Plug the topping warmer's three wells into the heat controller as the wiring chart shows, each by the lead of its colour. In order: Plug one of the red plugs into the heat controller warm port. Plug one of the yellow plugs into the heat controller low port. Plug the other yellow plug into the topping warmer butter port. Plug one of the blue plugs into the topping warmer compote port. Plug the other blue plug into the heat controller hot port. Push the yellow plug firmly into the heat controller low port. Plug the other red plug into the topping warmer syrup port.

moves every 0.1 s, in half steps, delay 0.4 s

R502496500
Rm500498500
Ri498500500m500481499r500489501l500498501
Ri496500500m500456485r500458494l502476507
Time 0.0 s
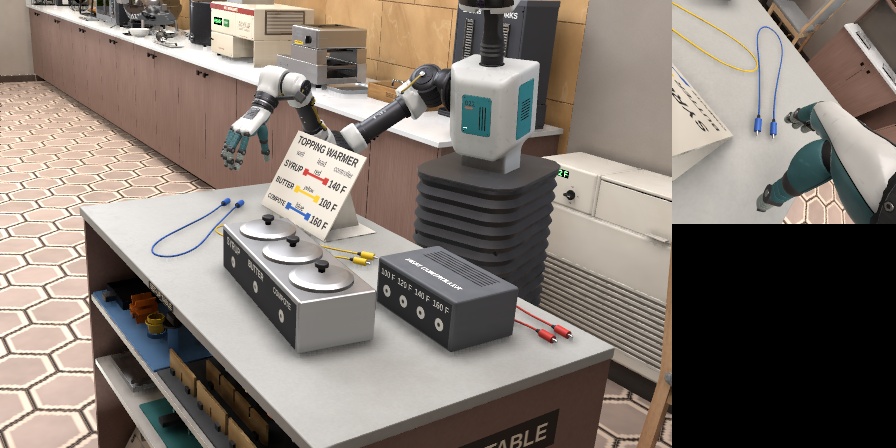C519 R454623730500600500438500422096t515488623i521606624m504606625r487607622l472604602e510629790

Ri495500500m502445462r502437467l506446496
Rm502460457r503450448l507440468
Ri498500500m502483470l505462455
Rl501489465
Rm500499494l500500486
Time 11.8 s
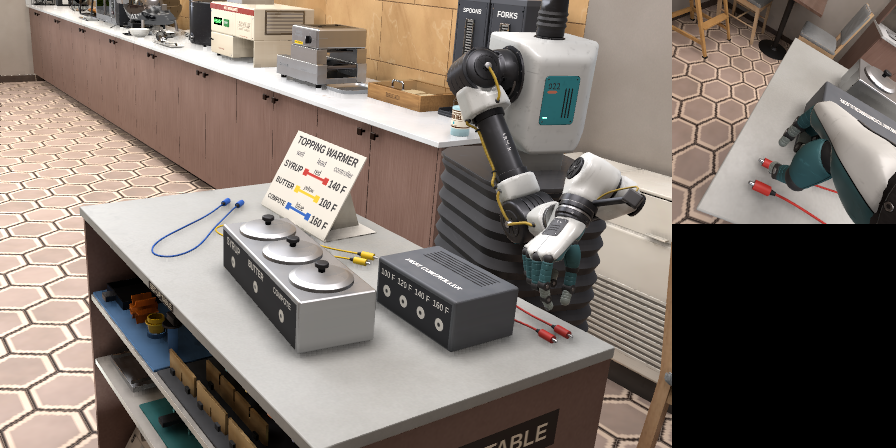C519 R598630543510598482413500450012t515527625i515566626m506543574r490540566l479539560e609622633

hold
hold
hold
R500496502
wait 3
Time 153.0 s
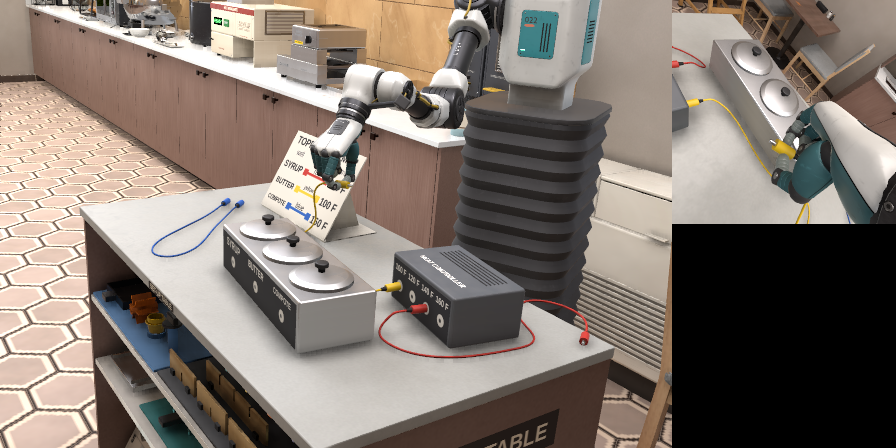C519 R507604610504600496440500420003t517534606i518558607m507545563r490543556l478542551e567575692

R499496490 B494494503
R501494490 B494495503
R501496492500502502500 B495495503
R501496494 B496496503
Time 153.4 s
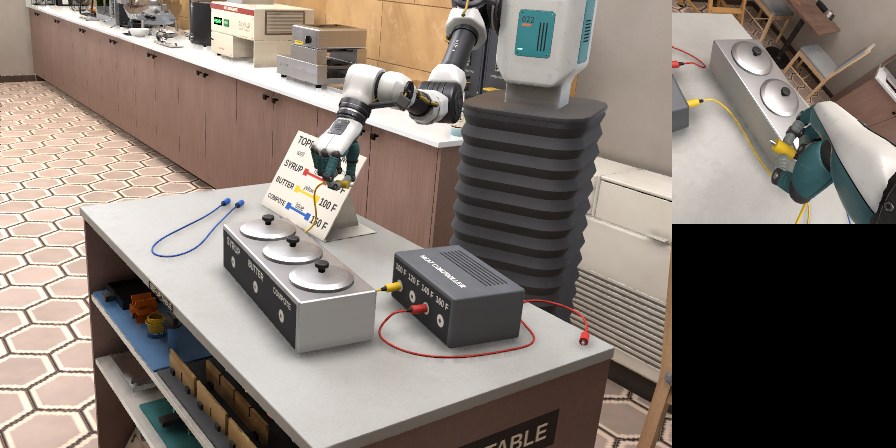C519 R507604610504600496440500420003t517534606i518558607m507545563r490543556l478542551e566573693

R501496494 B496497502
R500498496 B497498502
B498498501
R504496498 B498498501
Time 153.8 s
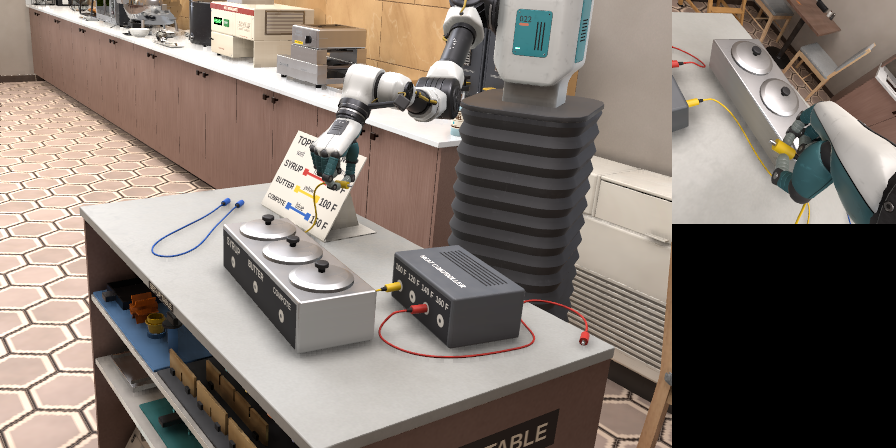C519 R507604610504600496440500420003t517534606i518558607m507545563r490543556l478542551e565571695

hold
hold
R502496502
hold
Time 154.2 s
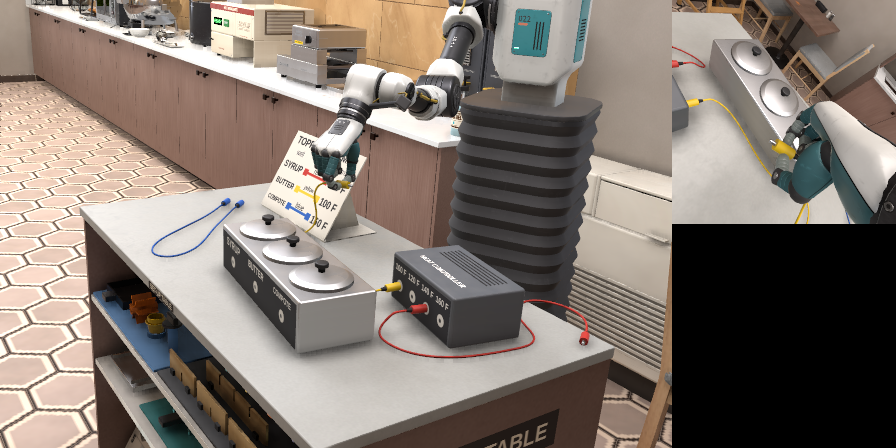C519 R507604610504600496440499420003t517534606i518558607m507545563r490543556l478542551e565570695

hold
hold
hold
hold
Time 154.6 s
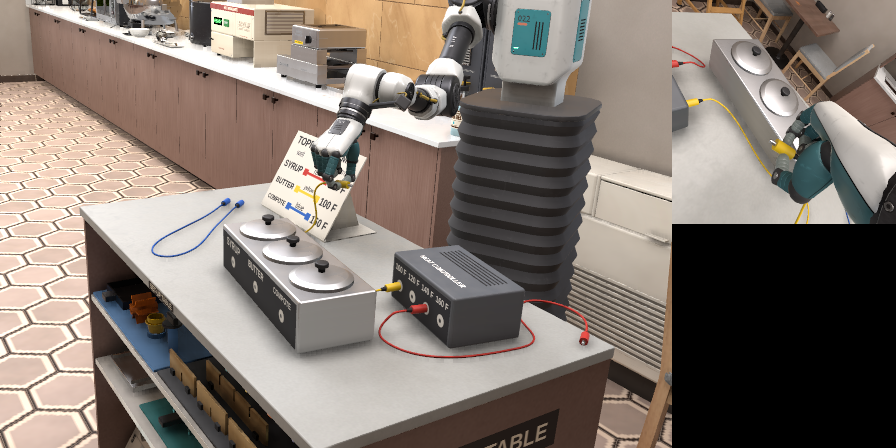C519 R507604610504600496440499420003t517534606i518558607m507545563r490543556l478542551e565569695

B500499500
B498497501
B496493503
B493488505
B491482506
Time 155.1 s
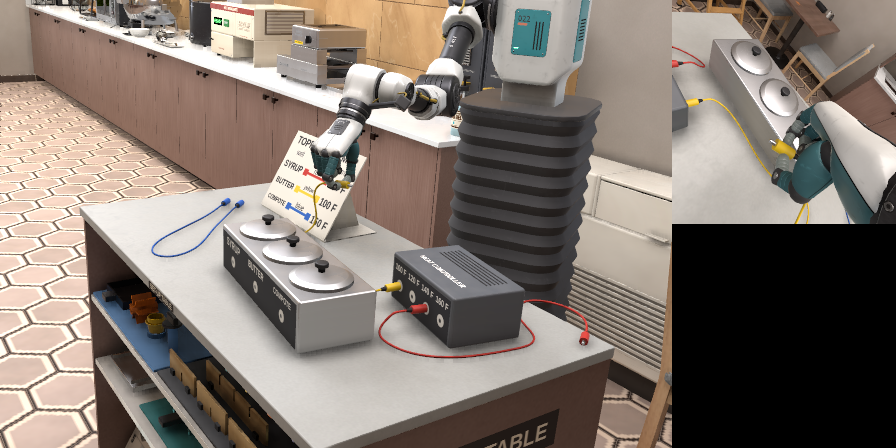C519 R507604610504600496440499420003t517534606i518558607m507545563r490543556l478542551e565569695

B488478507
B486474509
B484470511
B482467512
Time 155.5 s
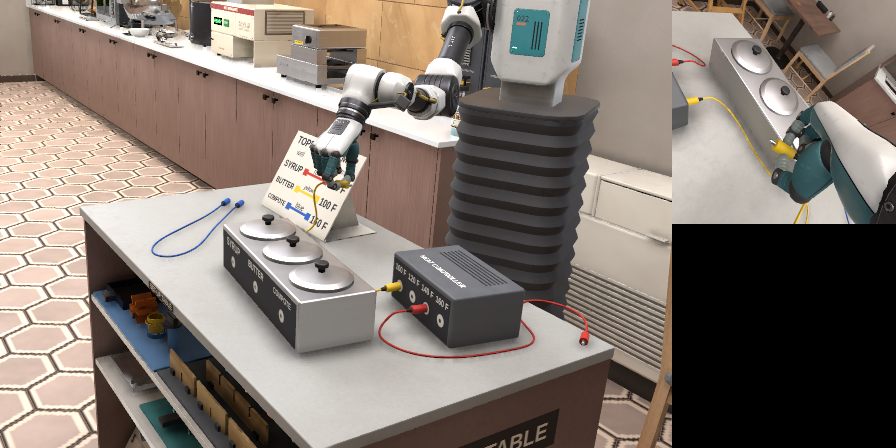C519 R507604611504600497440499420003t517534606i518558607m507545563r490543556l478542551e564570698

B480464513
B479461514
B478458515
B477456515
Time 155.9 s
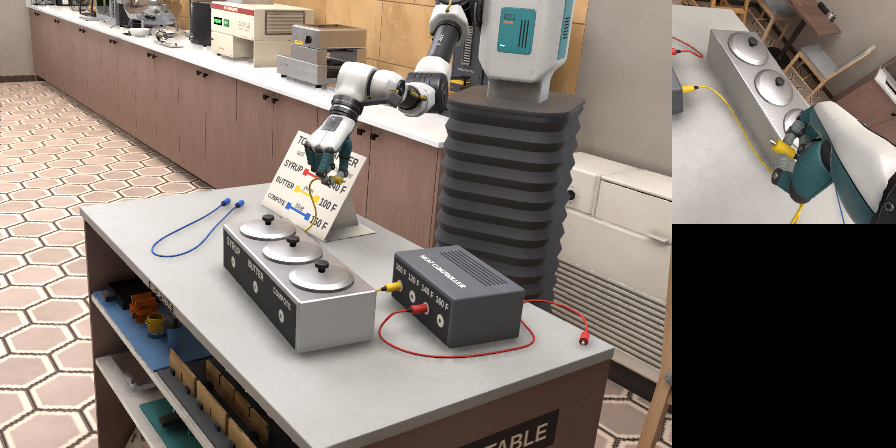C519 R503604619504600497442499418003t517534606i518558607m507545563r490543556l478542551e558570706

B476455516
B475453516
B475453516
Rt500505498i501493496 B475453516
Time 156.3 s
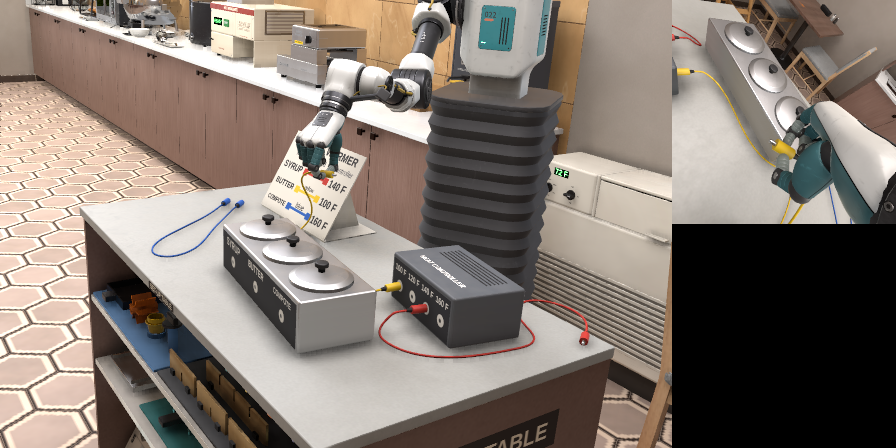C519 R499604629504600497446499416003t517534606i518558607m507545563r490543556l478542551e550569718

B475453517
B476454517
B477456516
B478458515
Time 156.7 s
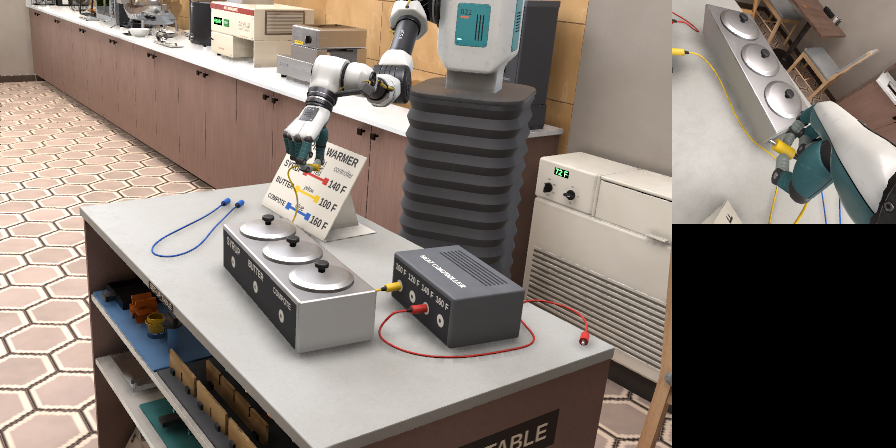C519 R492604641504600497449499414003t517534606i518558607m507545563r490543556l478542551e539569733

B479460514
B481464513
B482467512
B484470510
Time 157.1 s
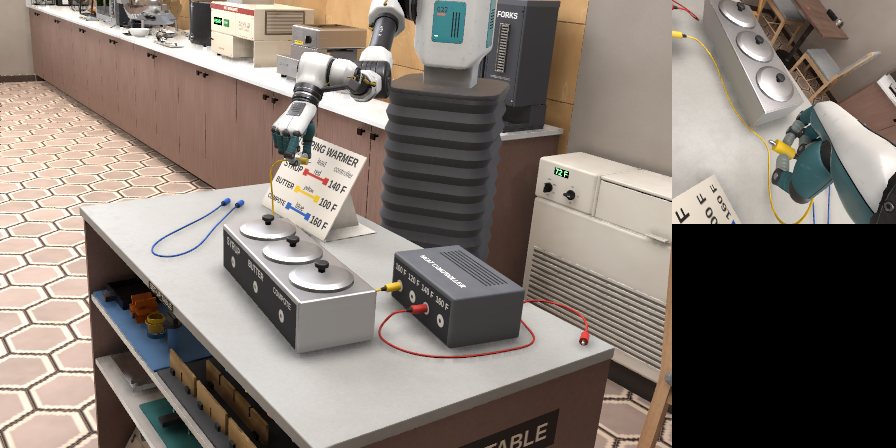C519 R485604653504600497454499411003t517533606i518558607m507545563r490543556l478542551e528569746

B486474509
B488478508
B490483506
B493487504
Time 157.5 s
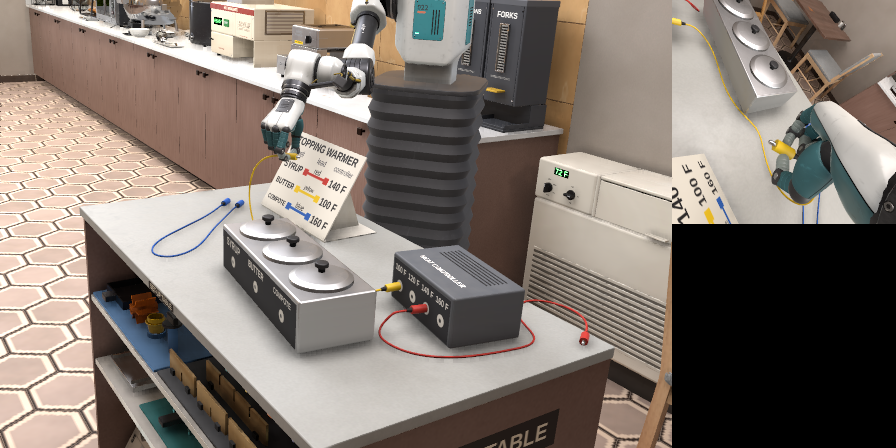C519 R479604662504600497457499410003t517533606i518558607m507545563r490543556l478542551e519569757

B496492503
B498496502
B498497502
B496493504
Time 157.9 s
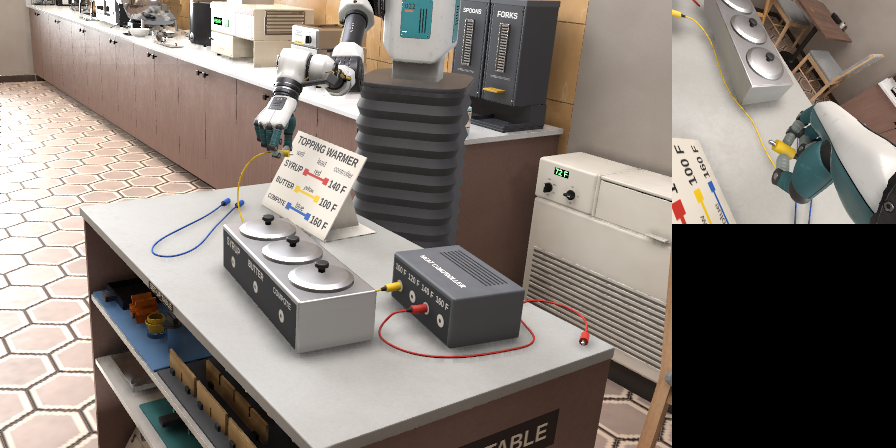C519 R475604668504600497459499409003t517533606i518558607m507545563r490543556l478542551e513569764

B493486508
B490480511
B487475514
B485470517
